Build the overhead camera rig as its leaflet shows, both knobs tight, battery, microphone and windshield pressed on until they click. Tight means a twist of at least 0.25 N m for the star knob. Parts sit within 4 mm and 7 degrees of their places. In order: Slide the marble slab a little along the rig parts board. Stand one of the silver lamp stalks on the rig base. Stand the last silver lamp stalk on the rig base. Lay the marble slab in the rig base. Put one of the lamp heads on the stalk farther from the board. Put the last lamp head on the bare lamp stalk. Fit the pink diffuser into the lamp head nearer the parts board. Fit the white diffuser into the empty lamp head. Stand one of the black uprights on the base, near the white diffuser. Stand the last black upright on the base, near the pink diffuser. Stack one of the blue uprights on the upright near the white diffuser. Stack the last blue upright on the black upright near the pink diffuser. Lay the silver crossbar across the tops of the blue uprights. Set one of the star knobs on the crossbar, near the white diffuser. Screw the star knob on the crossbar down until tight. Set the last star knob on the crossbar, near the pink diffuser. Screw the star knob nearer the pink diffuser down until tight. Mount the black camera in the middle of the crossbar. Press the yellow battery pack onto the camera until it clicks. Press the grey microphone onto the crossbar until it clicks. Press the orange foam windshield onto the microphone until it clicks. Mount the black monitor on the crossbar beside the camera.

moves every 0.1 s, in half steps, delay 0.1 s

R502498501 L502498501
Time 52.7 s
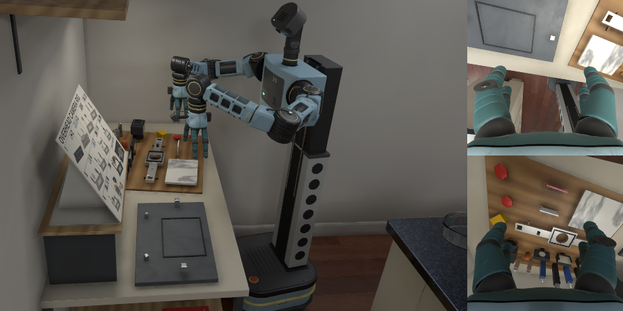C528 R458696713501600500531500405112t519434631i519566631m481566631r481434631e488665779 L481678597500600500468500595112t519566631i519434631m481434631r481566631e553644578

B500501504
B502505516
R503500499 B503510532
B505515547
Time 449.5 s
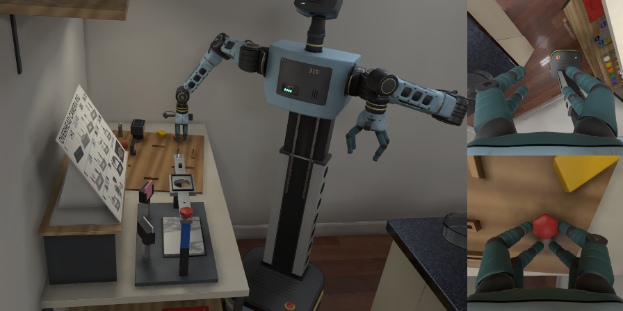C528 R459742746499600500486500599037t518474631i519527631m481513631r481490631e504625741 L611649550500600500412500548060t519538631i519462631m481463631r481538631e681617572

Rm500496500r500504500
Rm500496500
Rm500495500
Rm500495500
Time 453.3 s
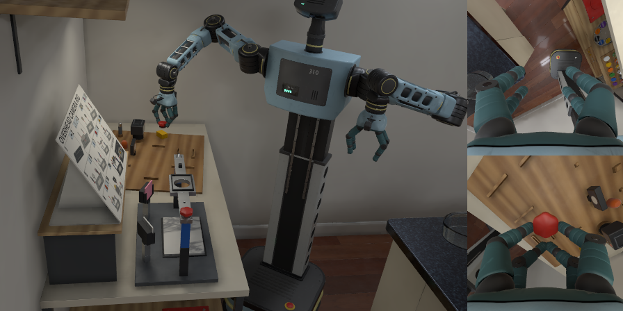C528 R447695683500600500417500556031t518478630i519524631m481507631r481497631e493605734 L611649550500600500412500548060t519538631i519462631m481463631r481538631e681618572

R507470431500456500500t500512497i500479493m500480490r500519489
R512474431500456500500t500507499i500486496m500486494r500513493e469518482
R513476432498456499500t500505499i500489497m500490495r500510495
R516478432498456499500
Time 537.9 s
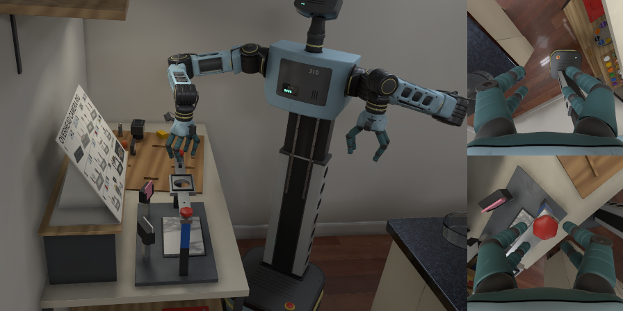C528 R471686596500600501565500576052t518466631i519534631m481534631r481466631e461632672 L612649550500600500412500548060t519538631i519462631m481463631r481538631e681618573

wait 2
R502498501500500500500m500499500r500501500
R503498502t500507499i500490499m500490499r500511498
Rt500505500i500495500m500495500r500505500
Rt500505500i500495500m500495500r500505500
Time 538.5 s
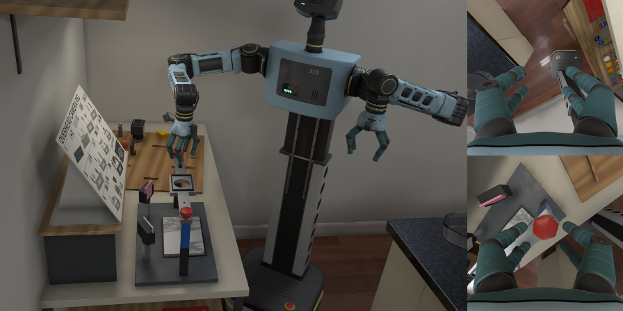C528 R471686597500600501558500582050t518467631i519533631m481533631r481468631e461632672 L612649550500600500412500548060t519538631i519462631m481463631r481538631e681618573

Rt500504501i500496501m500496501r500504501
Rt500504500m500496500r500505500
Rt500504500i500496500m500495500r500505500
Rt500505500i500495500m500495500r500505500
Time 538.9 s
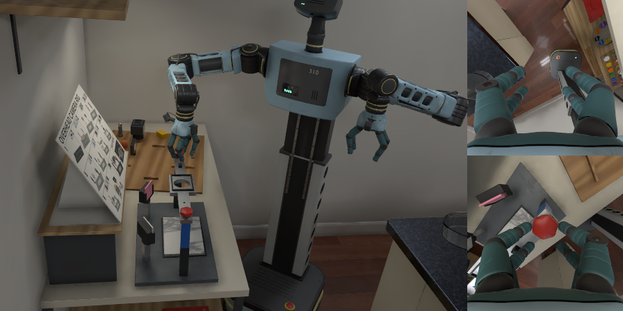C528 R471686597500600501558500582037t518473631i519526631m481526631r481475631e461632673 L612649550500600500412500548060t519538631i519462631m481463631r481538631e681618573

Rt501500500i500495500m500495500r500505500
Rt500499500i500499500m500495500r500505500
Rm500495500r500505500
Rm500495500r500505500
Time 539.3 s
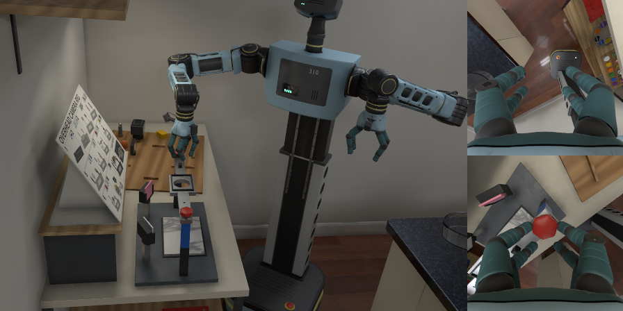C528 R471686597500600501558500582035t519474631i519525632m481521631r481480631e461632673 L612649550500600500412500548060t519538631i519462631m481463631r481538631e681618573

Rm500495500r500505500
Rm500495500r500505500
Rm500495500r500505500
Rm500495500r500505500
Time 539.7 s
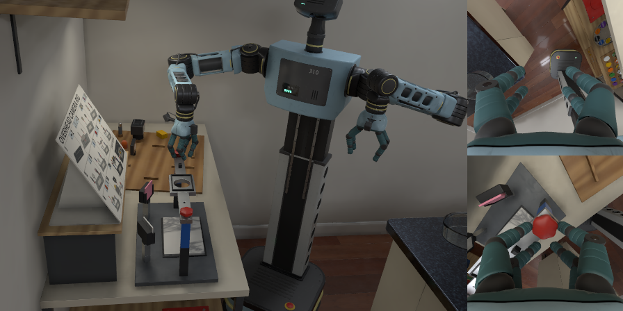C528 R471686597500600501558500581035t518474631i519525632m481515631r481486631e461632673 L612649550500600500412500548060t519538631i519462631m481463631r481538631e681618573

Rm500495500r500505500
Rm500495500r500505500
Rm500495500r500505500
Rm500495500r500505500
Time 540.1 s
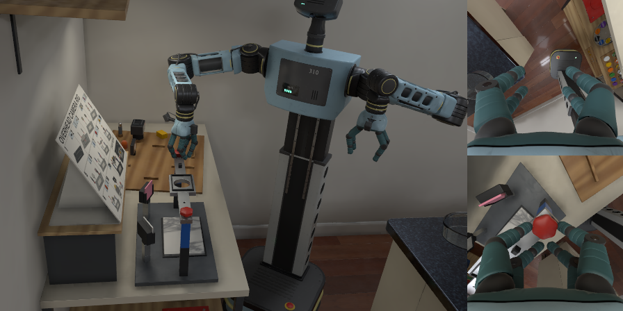C528 R471686597500600501558500581035t518474631i519525631m481510631r481491631e461632673 L612649550500600500412500548060t519538631i519462631m481463631r481538631e681618573

Rt500505499i500491498m500493497r500507497
Rt500518494i500472489m500477486r500524485
Rt500529488i500458477m500464471r500536471
Rt500531485i500455471m500461466r500539465
Ri500455471
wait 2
R500498500500508500500
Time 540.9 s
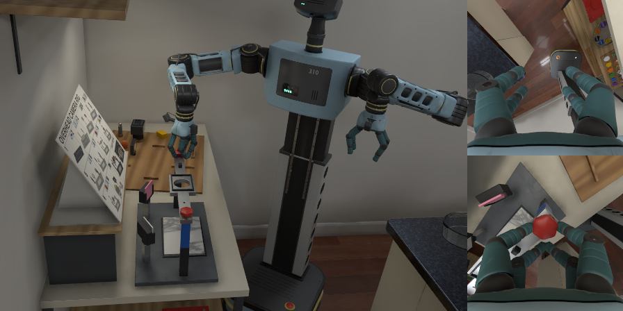C528 R471686597500600501558499582030t518477630i519523631m481505630r481496630e461632673 L612649550500600500412500548060t519538631i519462631m481463631r481538631e681618573

R500498500500518500500
R498498499500528500500
R497498498499534502500
R497498498499536502500
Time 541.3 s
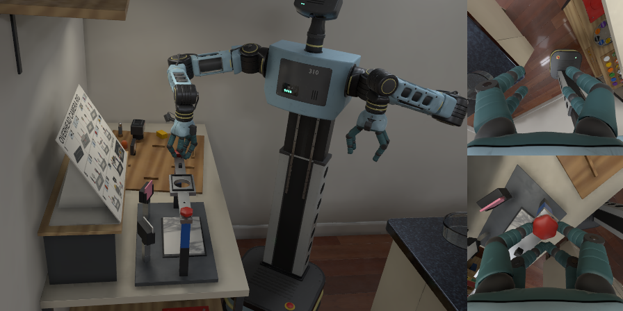C528 R471686596500600501566499575030t518477630i519523631m481505630r481496630e461632672 L612649550500600500412500548060t519538631i519462631m481463631r481538631e681618573

R497498498499538502500
R497498498500538500500
R497498498500538500500
R497498498500534500500
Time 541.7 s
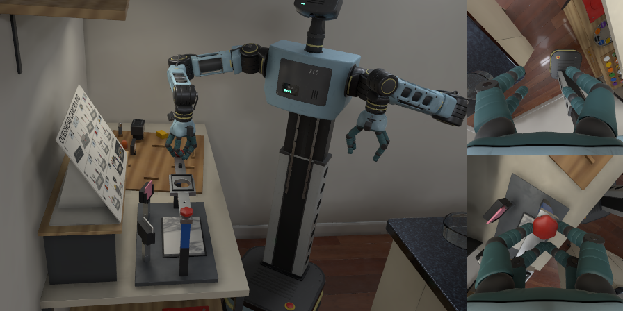C528 R470686596500600501581499559030t518477630i519523631m481505630r481496630e462632672 L612649550500600500412500548060t519538631i519462631m481463631r481538631e681618573

R498498499499530502500
R497498501499520502500
R500498500499512502500
hold
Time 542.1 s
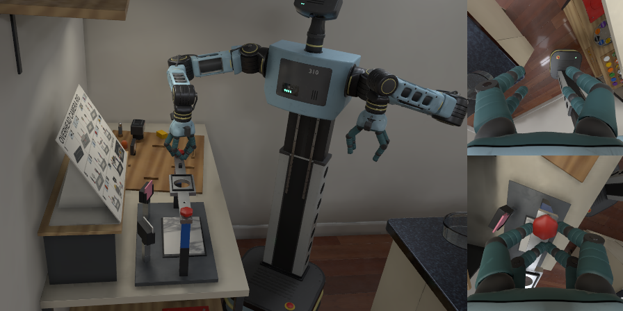C528 R470686595500600501589500546030t517477630i519523631m481505630r481496630e462633671 L611649550500600500412500548060t519538631i519462631m481463631r481538631e681618573

R502498501
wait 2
R499498502500508500500
R499498502500514500500
R497498501500520500500
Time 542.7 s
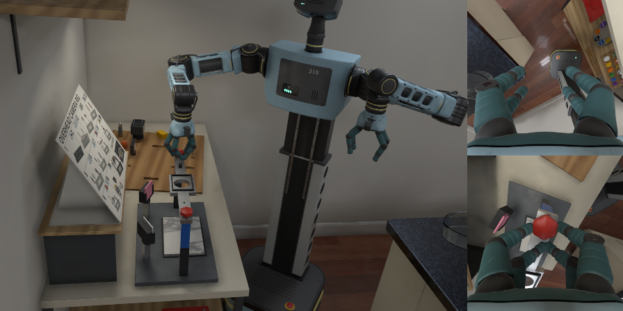C528 R469686595500600501589500545030t517477630i519523631m481505630r481496630e462633671 L611649550500600500412500548060t519538631i519462631m481463631r481538631e681618573

R497498501500524500500
R497498501499526502500t502529487i499454470
R497498501499526502500
R497498501499524502500
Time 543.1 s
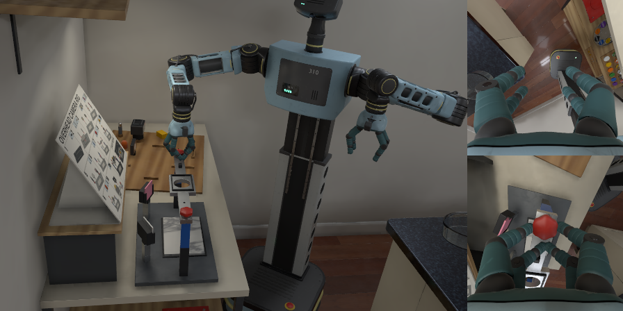C528 R469686595500600501594499534030t517477630i519523631m481505630r481496630e462633671 L612649550500600500412500548060t519538631i519462631m481463631r481538631e681618573

R497498501500520500500
R499498502500514500500
hold
hold
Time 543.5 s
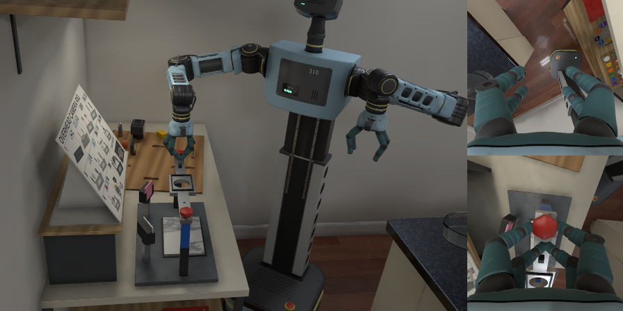C528 R468686595500600501597500524030t518477630i519523631m481505630r481496630e462633671 L612649550500600500412500548060t519538631i519462631m481463631r481538631e681618573

hold
Rt500516495i499474489m500478486r500522486
Rt500501500i500499500m500501500r500501500
Rt500498500i500502500m500502500r500498500
Rt500496500i500504500m500504500r500496500
Rt501489500i500509500m500515500r500484500
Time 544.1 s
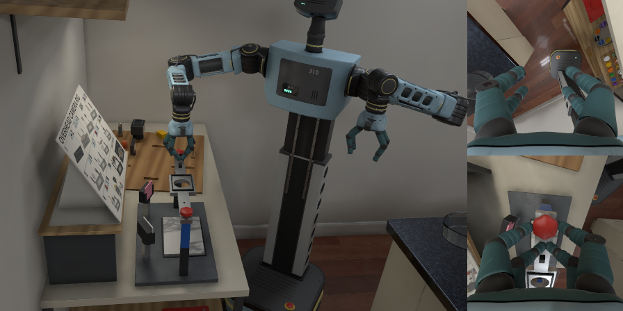C528 R468686595500600501597500523035t518475630i519526631m481508631r481494631e462633671 L612649550500600500412500548060t519538631i519462631m481463631r481538631e681618573

R502500501500502500500t501483500i500515499m500525500r500474500
Rt501489501i500510500r500476501
Rt500498501i500502500m500515500
Rt500505501m500507500r500492500
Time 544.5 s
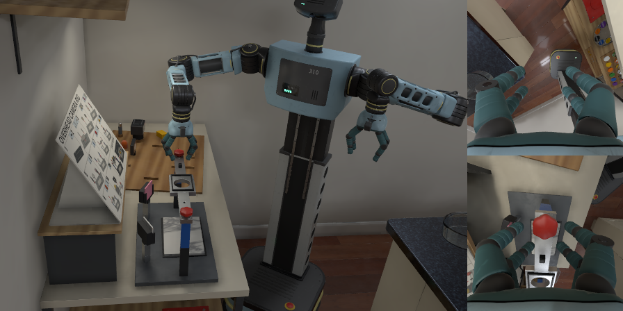C528 R468686595500600501598500522061t519460631i519537631m481529631r481471631e462633671 L612649550500600500412500548060t519538631i519462631m481463631r481538631e681618573

Rt500505500
hold
hold
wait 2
R501486503
